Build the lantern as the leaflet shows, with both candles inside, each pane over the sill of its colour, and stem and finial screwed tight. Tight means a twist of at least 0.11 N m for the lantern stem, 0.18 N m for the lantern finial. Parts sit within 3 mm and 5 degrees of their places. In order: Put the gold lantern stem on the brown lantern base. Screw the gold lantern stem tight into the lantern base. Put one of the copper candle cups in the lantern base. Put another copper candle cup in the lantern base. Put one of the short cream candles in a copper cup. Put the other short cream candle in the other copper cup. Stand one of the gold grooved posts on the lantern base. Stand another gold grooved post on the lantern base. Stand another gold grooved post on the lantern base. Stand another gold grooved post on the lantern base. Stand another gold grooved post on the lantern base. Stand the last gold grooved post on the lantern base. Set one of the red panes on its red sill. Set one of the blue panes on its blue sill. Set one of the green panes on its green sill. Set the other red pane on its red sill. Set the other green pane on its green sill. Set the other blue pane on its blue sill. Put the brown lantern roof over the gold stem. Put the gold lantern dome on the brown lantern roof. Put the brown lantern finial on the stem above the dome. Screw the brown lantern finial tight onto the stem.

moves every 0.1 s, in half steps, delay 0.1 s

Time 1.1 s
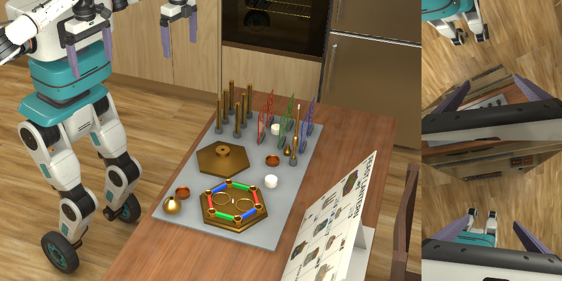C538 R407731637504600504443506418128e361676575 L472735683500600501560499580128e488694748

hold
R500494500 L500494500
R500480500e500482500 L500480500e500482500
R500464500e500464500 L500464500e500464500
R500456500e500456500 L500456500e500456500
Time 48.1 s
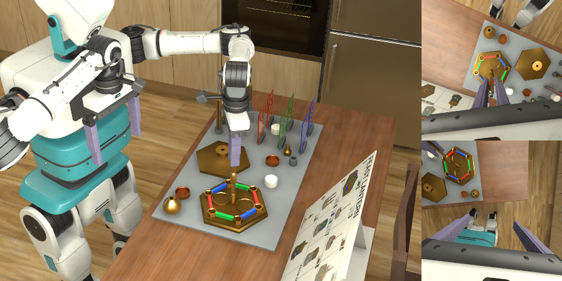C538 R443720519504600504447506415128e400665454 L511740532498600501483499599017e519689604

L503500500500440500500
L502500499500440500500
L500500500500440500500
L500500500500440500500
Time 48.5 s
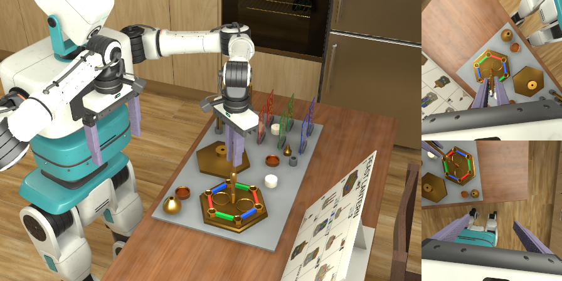C538 R443720519504600504447506415128e400665454 L511740529498600500436498577017e519689604

L500500500500440500500
L500500500500440500500
L500500500500440500500
L499500498500440500500
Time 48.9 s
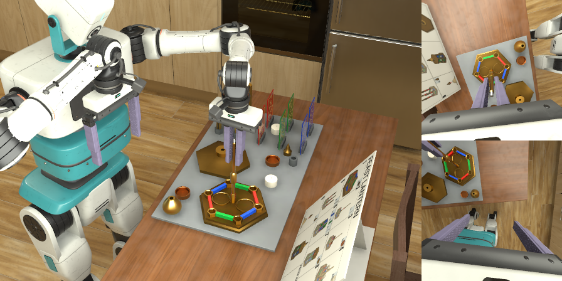C538 R443720519504600504447506415128e400665454 L512740527498600499409498540017e519689604

L499500498500440500500
L500500500500440500500
L500500500500438500500
L500500500500438500500
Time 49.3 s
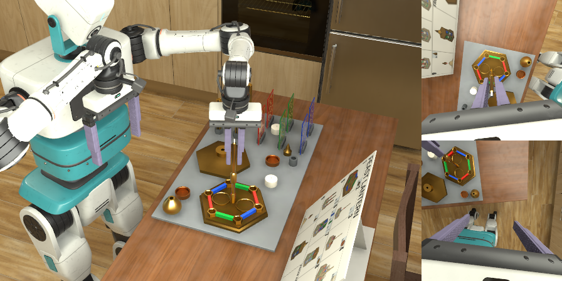C538 R443720519504600505447506415128e400665454 L513740526498600498400498495017e519688604

L500500500500454500500
L500500500500480500500
hold
L500500500500500500500
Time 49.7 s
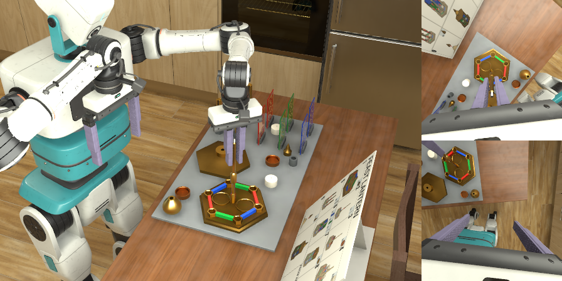C538 R443720519504600505447506415128e400665454 L515741525499600498407498463017e519688604

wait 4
L500500500500500500497
hold
hold
L500500500500500500497
hold
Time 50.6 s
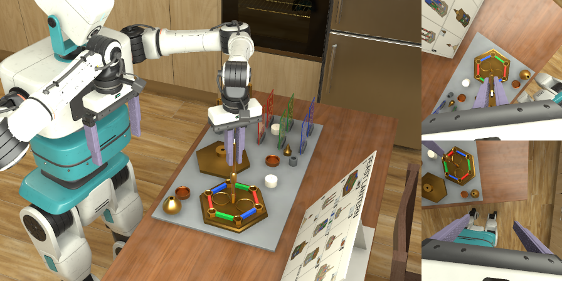C538 R443720519504600504447506415128e400665454 L515741525499600498407498463014e519688604

L500500500500500500497
hold
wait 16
L500500500500518500500
L500500500500550500500
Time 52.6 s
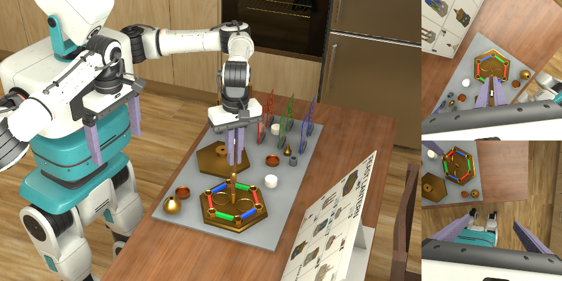C538 R443720519504600505447506415128e400665454 L515741525499600498407499463010e519688604

L500500500500572500500
L498500501500578500500
L498500501500578500500
L500500500500578500500
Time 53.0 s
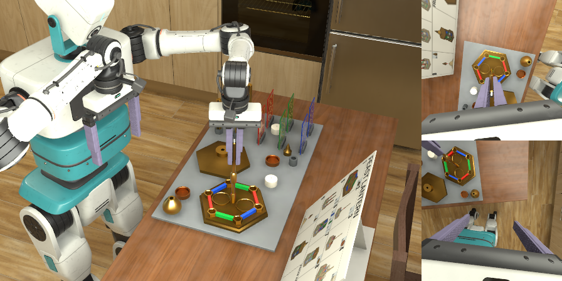C538 R443720519504600505447506415128e400665454 L513741526499600498400499502010e519689604

L500500500500578500500
L500500500500578500500
L500500500500578500500
L500500500500578500500
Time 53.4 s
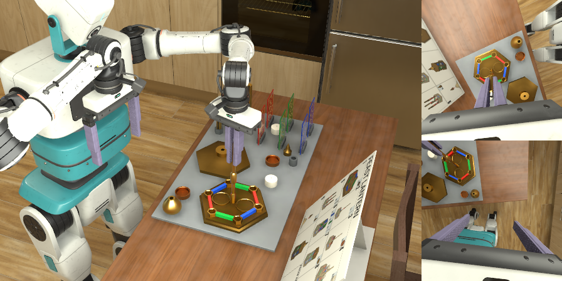C538 R443720519504600505447506415128e400665454 L511741528498600499423499564010e519690604

L501500502500578500500
L501500502500578500500
L501500502500578500500
L500500500500578500500
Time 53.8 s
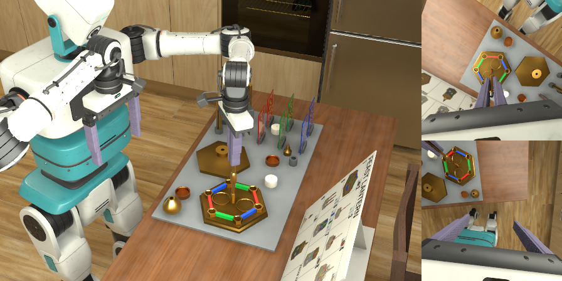C538 R443720519504600505447506415128e400665454 L511741531498600500465499594010e519691603

L500500500500578500500
L501500502500578500500
L501500502500578500500
L501500502500578500500
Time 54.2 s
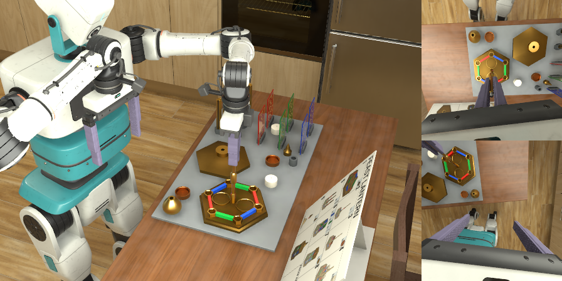C538 R443720519504600505447506415128e400665454 L512741534499600501524499597010e519691603

L500500500500576500500
L500500500500576500500
L500500500500578500500
L500500500500562500500
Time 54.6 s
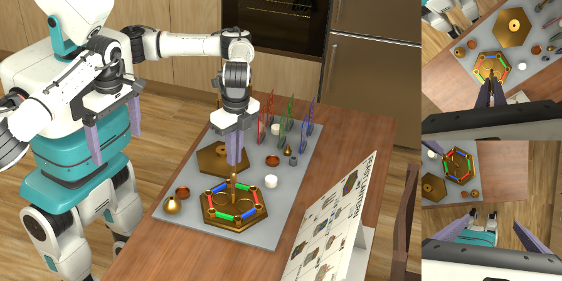C538 R443720519504600505447506415128e400665454 L515741535500600502579499561010e519692603

L500500500500530500500
hold
hold
L500500500500500500507
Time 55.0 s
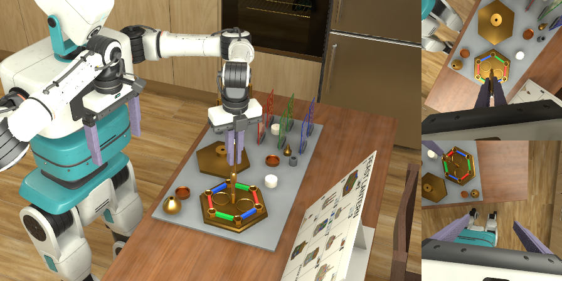C538 R443720519504600505447506415128e400665454 L516741535500600502593499537010e519692603

hold
hold
hold
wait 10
L500500500500486500500
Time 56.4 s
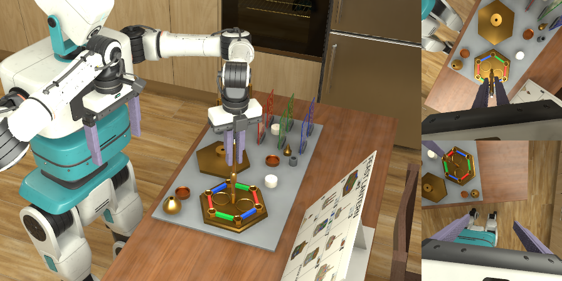C538 R443720519504600505447506415128e400665454 L516741535500600502593499537017e519692603

L500500500500462500500
L500500500500444500500
L500500500500440500500
L500500500500440500500
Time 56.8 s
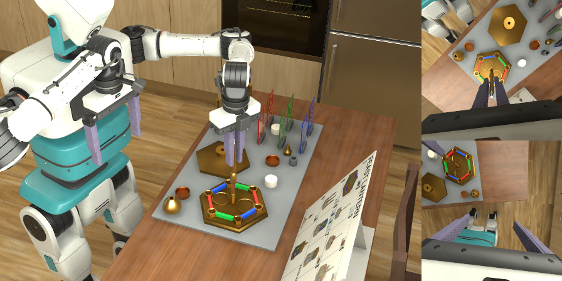C538 R443720519504600504447506415128e400665454 L515741535500600502577499563017e519692603

L500500500500440500500
L500500500500440500500
L500500500500440500500
L500500500498438501500
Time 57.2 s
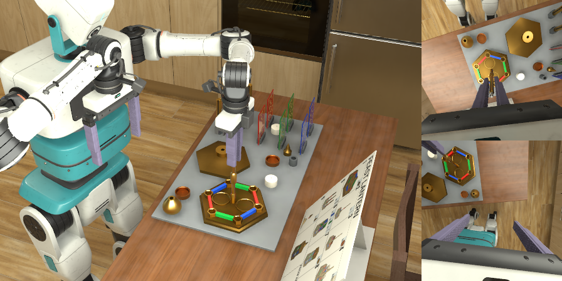C538 R443720519504600504447506415128e400665454 L513741534499600502546499589017e519692603

L500500500498438501500
L500500500501440502500
L500500500501440502500
L499500498500440500500
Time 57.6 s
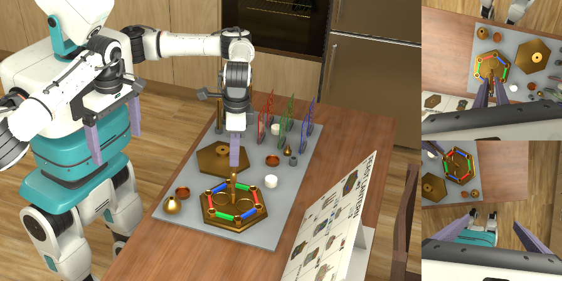C538 R443720519504600504447506415128e400665454 L511741532498600501495499600017e519692603

L500500500500440500500
L500500500500440500500
L502500499500440500500
L500500500500440500500
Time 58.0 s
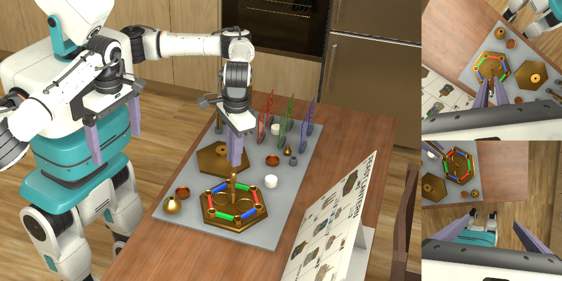C538 R443720519504600504447506415128e400665454 L511741530497600500451499587017e519692603

L500498500500440500500
L500498500500440500500
L499500498500440500500
L500500500500440500500
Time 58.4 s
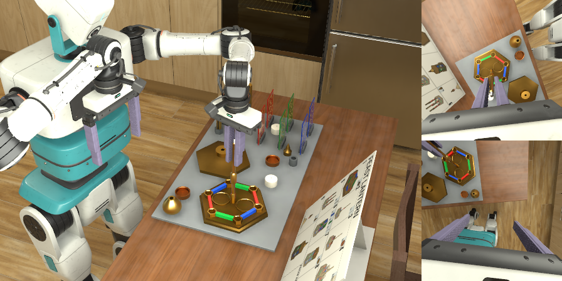C538 R443720519504600504447506415128e400665454 L511741528497600499417498556017e519691604

L502500499500440500500
L500500500500440500500
L500500500500440500500
L500500500500438500500
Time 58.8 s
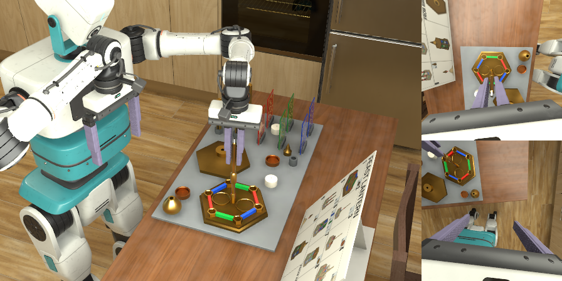C538 R443720519504600505447506415128e400665454 L512741526498600498401498513017e519691604

L500500500500438500500
L500500500500440500500
L500500500500454500500
L500502500500478500500
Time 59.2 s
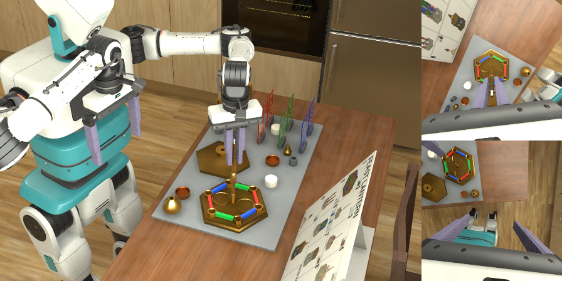C538 R443720519504600504447506415128e400665454 L514740525499600497404498473017e519691604

hold
hold
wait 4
L498500501500500500497
hold
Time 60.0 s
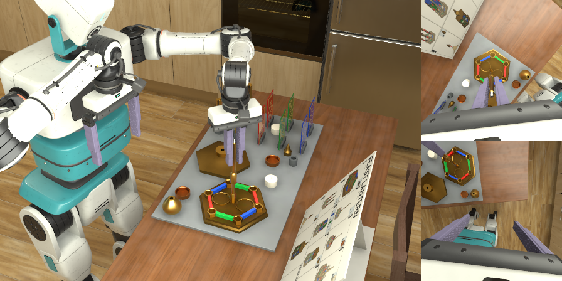C538 R443720519504600505447506415128e400665454 L515741525499600497407498463017e519691604

hold
hold
hold
L502500499500500500497
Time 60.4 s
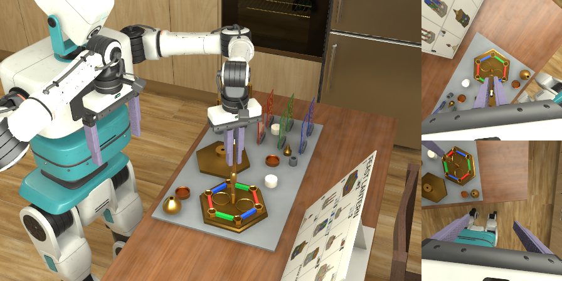C538 R443720519504600505447506415128e400665454 L515741525499600497407498463014e519691604

hold
L500500500500500500497
hold
hold
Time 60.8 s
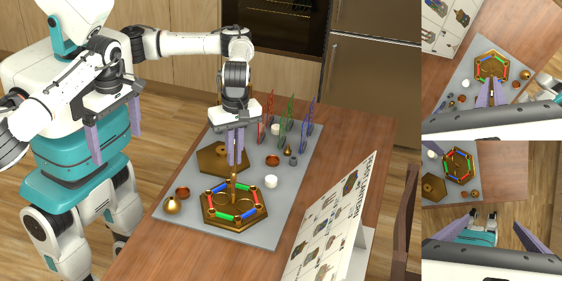C538 R443720519504600505447506415128e400665454 L515741525500600497407499463009e519691604

hold
hold
hold
hold
hold
hold
L500498500500500500500
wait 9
L498500501500518500500
L498500501500550500500
L500500500500572500500
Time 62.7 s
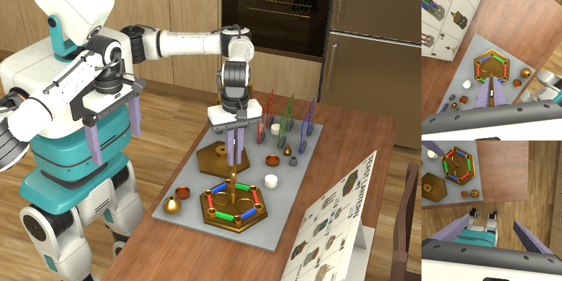C538 R443720519504600505447506415128e400665454 L514741525499600497404499474009e519691604

L500500500500578500500
L498500501500578500500
L498500501500578500500
L500500500500578500500
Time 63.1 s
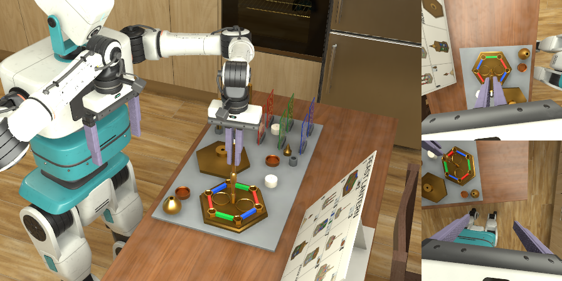C538 R443720519504600505447506415128e400665454 L512741527498600498405499532009e519692604

L500500500500578500500
L500500500500578500500
L498500501500578500500
L498500501499578498500
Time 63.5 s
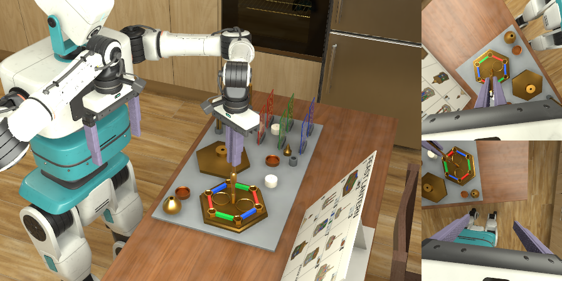C538 R443720519504600505447506415128e400665454 L511741529497600500440499580009e519692603

L500500500500578500500
L500500500500578500500
L498500501499578498500
L501500502500578500500
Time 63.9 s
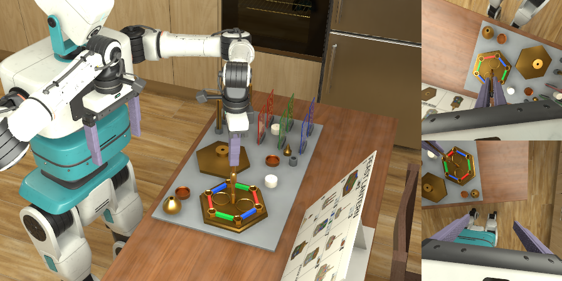C538 R443720519504600504447506415128e400665454 L511741532498600501495499600009e519693603

L501500502500578500500
L498500501499578498500
L500500500499578498500
L500500500500578500500
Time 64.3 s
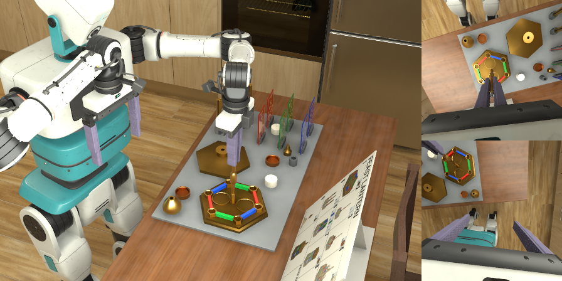C538 R443720519504600505447506415128e400665454 L513741534499600502552499585009e519693603

L500500500500578500500
L500500500500578500500
L500500500500560500500
L500498500498528501500
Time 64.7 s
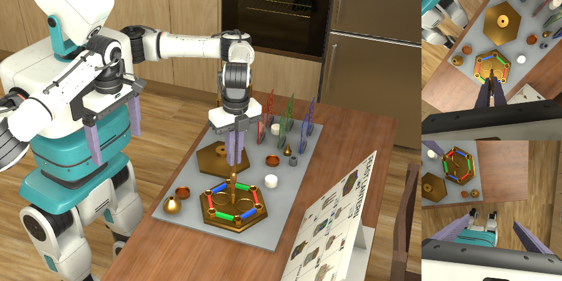C538 R443720519504600505447506415128e400665454 L516741535500600502590499543009e519694602

hold
L500498500500500500500
hold
L500500500500500500508
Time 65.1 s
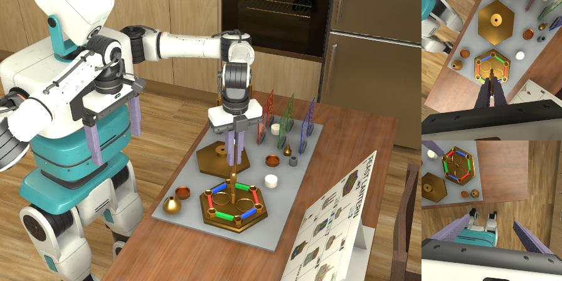C538 R443720519504600505447506415128e400665454 L516741535500600502593499536009e519694602

hold
hold
hold
hold
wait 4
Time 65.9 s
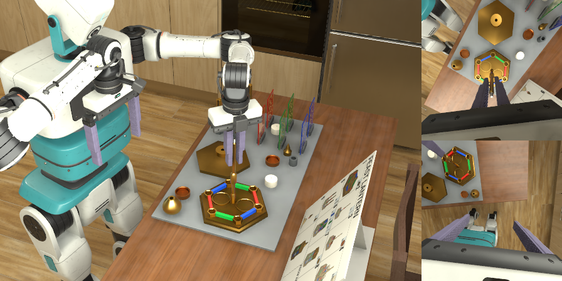C538 R443720519504600505447506415128e400665454 L516741535500600502593499536017e519694602

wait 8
L500500500500486500500
L500500500500462500500
L500500500500444500500
L500500500500440500500
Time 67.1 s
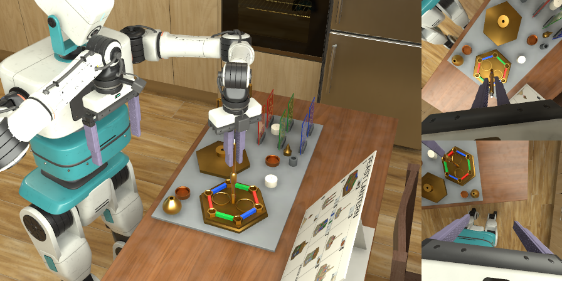C538 R443720519504600505447506415128e400665454 L515741535500600502587499549017e519694602

L500500500500440500500
L500500500500440500500
L500500500500440500500
L500500500498440501500
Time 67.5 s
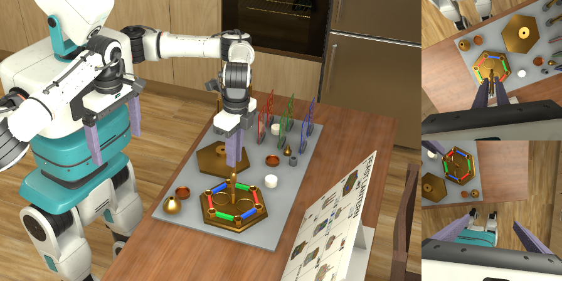C538 R443720519504600505447506415128e400665454 L513741534499600502551499586017e519694602

L500500500498438501500
L500500500500438500500
L500500500500440500500
L499500498500440500500
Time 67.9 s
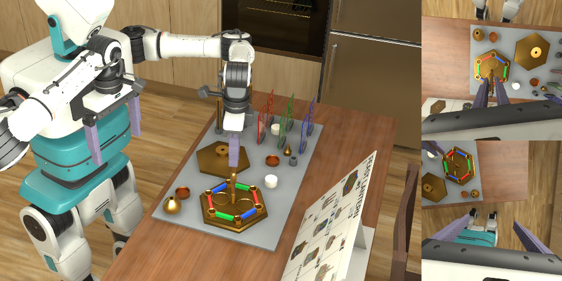C538 R443720519504600504447506415128e400665454 L511741533498600501507499600017e519694603

L500500500500440500500
L502500499500440500500
L502500499500440500500
L500500500500440500500
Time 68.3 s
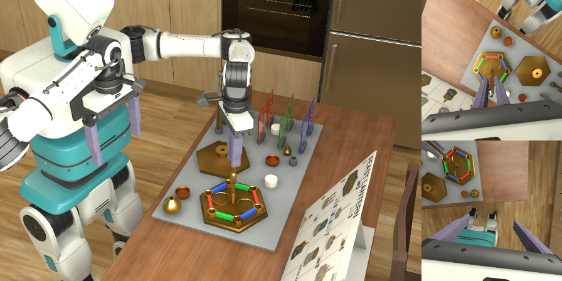C538 R443720519504600504447506415128e400665454 L511741531498600500462499592017e519694603

L500500500500440500500
L500498500498440501500
L500498500498440501500
L500500500500440500500
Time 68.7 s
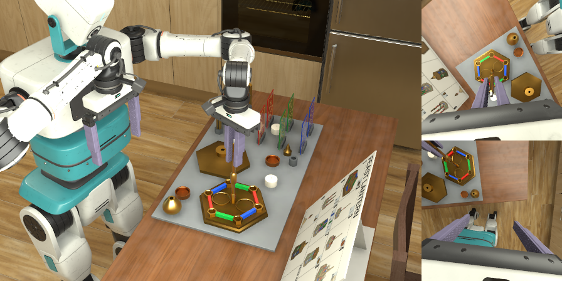C538 R443720519504600505447506415128e400665454 L511741529498600498424499565017e519694604

L500500500500440500500
L500500500500440500500
L500500500501438502500
L502500499501438502500
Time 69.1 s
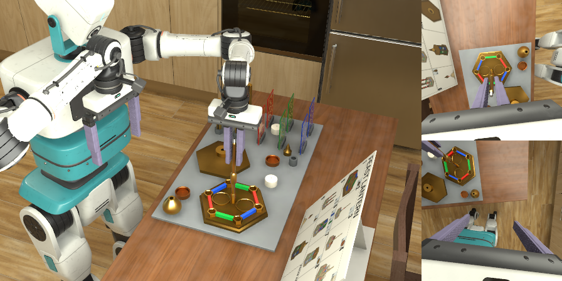C538 R443720519504600504447506415128e400665454 L512741527498600498403499525017e519693604

L502500499500440500500
L500500500500440500500
L498500501500440500500
L500500500500454500500
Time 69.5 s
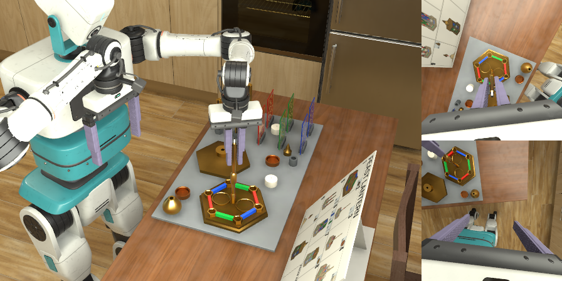C538 R443720519504600504447506415128e400665454 L514741526499600497402498478017e519693604

L500500500500478500500
hold
hold
hold
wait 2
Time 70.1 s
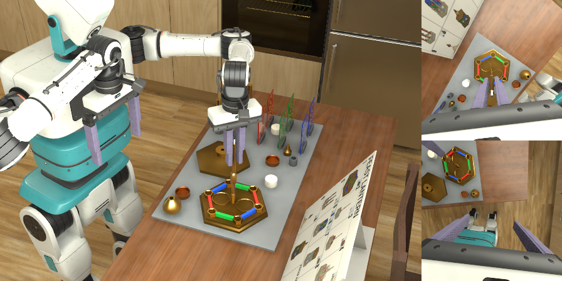C538 R443720519504600504447506415128e400665454 L515741525499600497407498463017e519693604

hold
L500500500500500500497
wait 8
L500500500500500500497
hold
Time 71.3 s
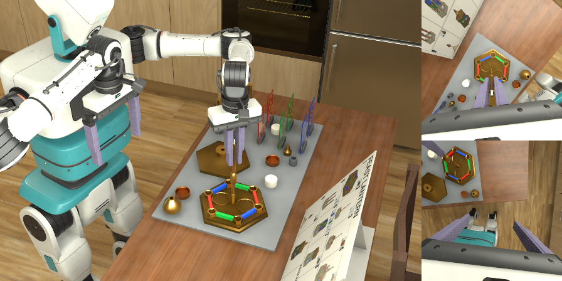C538 R443720519504600505447506415128e400665454 L515741525499600497407498463014e519693604

L500500500500500500497
hold
hold
hold
L500500500500500500497
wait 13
L500500500500518500500
L500500500500550500500
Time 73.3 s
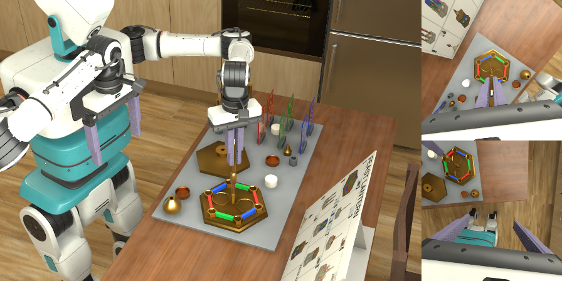C538 R443720519504600505447506415128e400665454 L515741525500600497407499463009e519693604

L500500500500572500500
L500500500500578500500
L500500500500578500500
L500500500500578500500
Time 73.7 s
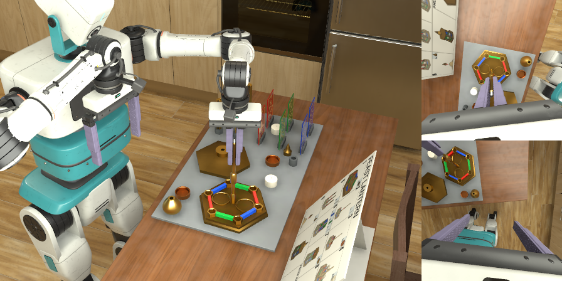C538 R443720519504600505447506415128e400665454 L513741526499600498401499510009e519693604

L500500500500578500500
L500500500500578500500
L500500500500578500500
L500500500500578500500
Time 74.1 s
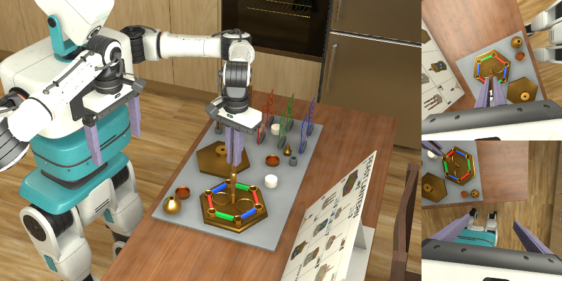C538 R443720519504600505447506415128e400665454 L511741528497600499423499564009e519694603

L500500500500578500500
L500500500500578500500
L500500500500578500500
L500500500500578500500
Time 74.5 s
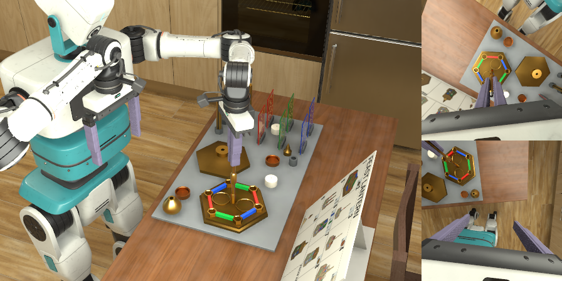C538 R443720519504600504447506415128e400665454 L511741531497600501473499596009e519694603

L500500500500578500500
L500500500500578500500
L500500500500578500500
L500500500500578500500
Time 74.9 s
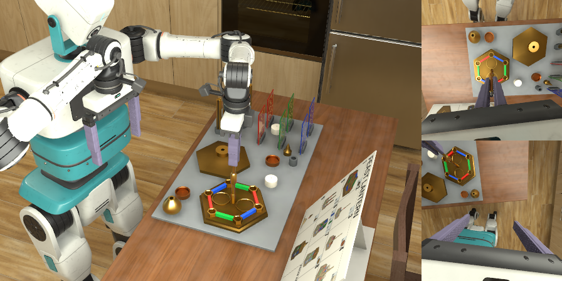C538 R443720519504600504447506415128e400665454 L512741534498600502525499597009e519695602

L500500500498578501500
L500500500498578501500
L500500500499578498500
L500500500500560500500
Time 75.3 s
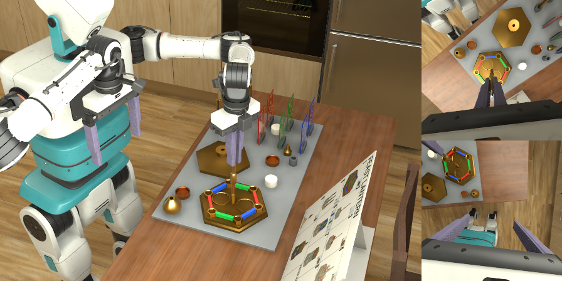C538 R443720519504600505447506415128e400665454 L515741535499600503580499560009e519695602

L500500500500528500500
hold
hold
L500500500500500500508
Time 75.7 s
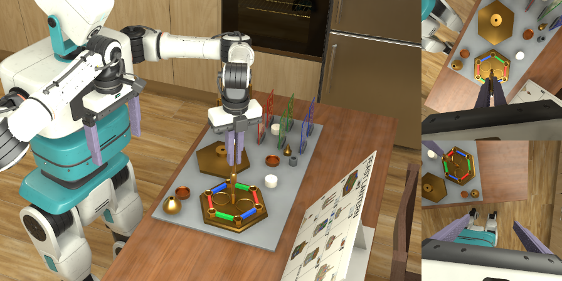C538 R443720519504600505447506415128e400665454 L516741535500600503593499536009e519695602

hold
hold
hold
hold
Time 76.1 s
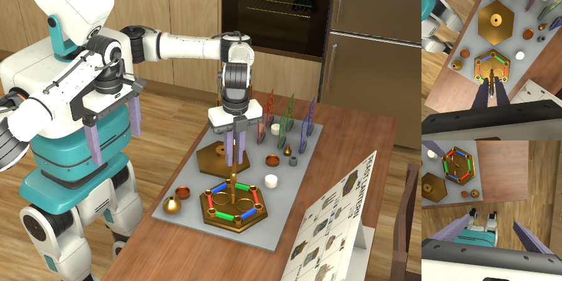C538 R443720519504600505447506415128e400665454 L516741535500600503593499536017e519695601

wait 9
L500500500500486500500
L500500500500462500500
L500500500500444500500
L500500500500440500500
